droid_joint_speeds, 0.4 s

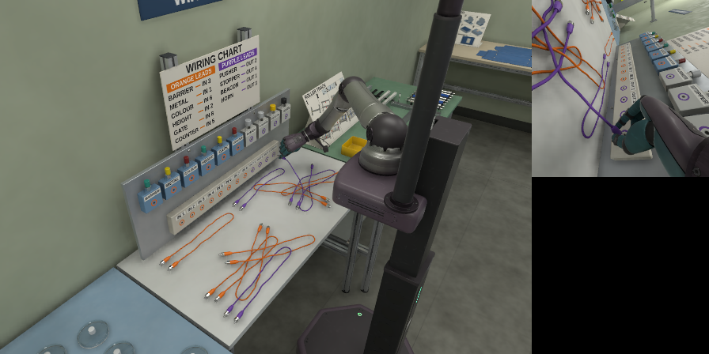R joints 47 91 8 48 -121 -67 7, 608 -268 78, 59 11 -80, 16 96 24, 3, tips 13 33 125, 16 57 126, 6 45 62, -11 43 55, -22 42 50. Torso joints 932. Base. Camera -253 1022 1055, 49 -66 -58, -80 -59 0

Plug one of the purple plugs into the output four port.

[-0.03, -0.01, 0.01, 0.00, 0.01, 0.03, 0.02, 1.00, 0.000, 0.000, 0.000, 0.000, 0.000, 0.000, 0.000, 0.000, 0.000, 0.000, 0.000, 0.000, 0.000, 0.000, 0.000, 0.000, 0.000, 0.000, 0.000]
